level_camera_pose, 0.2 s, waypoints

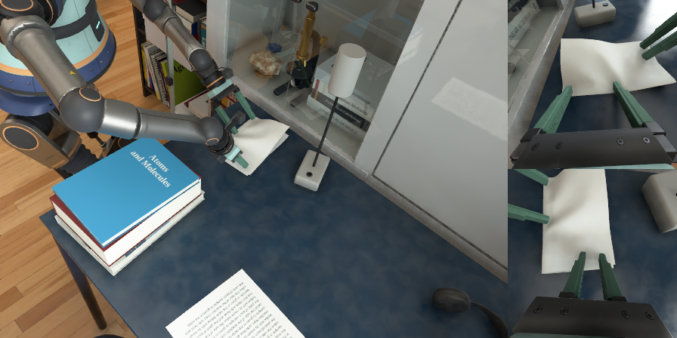R 56 887 793, 39 84 37, 69 -1 -72, 25. L 61 887 954, 63 63 -46, -59 0 -80, 80. Camera 1647, 8 75 65, 99 -11 0
R514722448539584537569499428025 L515722488563563454441500420080

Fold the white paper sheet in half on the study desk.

R514723448539585536569499428025 L515722488562563454441500420080
